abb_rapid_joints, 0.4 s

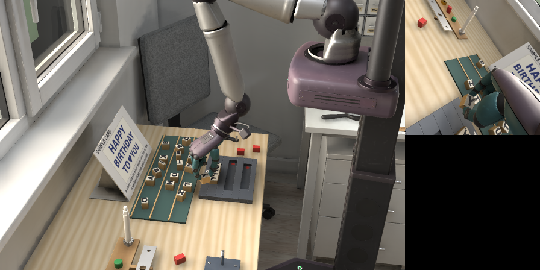R joints -3 80 2 117 -26 -51 -15, 379 110 75, 0 0 -100, 76 65 0, 11, tips 15 28 124, 15 64 125, 7 45 63, -10 43 56, -22 41 51. Torso joints 909. Base. Camera 11 1352 986, 25 -82 -51, -96 -29 0
MoveAbsJ [-3.2,80.4,1.8,116.6,-26.3,-50.7,-14.8], vmax, fine, tool0;
g_MoveTo 11.4;
Set_thumb [15.3,27.9,124.0];
Set_index [15.2,63.8,124.8];
Set_middle [6.7,44.9,63.0];
Set_ring [-10.0,42.6,55.9];
Set_little [-21.6,41.4,51.1];
Set_torso [908.8];
Set_base [0.0,0.0,0.0];

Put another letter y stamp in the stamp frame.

MoveAbsJ [-3.0,84.3,5.5,122.5,-6.3,-62.3,-14.0], vmax, fine, tool0;
g_MoveTo 0.0;
Set_thumb [16.3,41.0,119.9];
Set_index [17.3,50.5,120.9];
Set_middle [6.7,45.0,63.0];
Set_ring [-10.6,42.1,56.3];
Set_little [-21.2,41.4,51.1];
Set_base [-0.1,0.2,0.0];
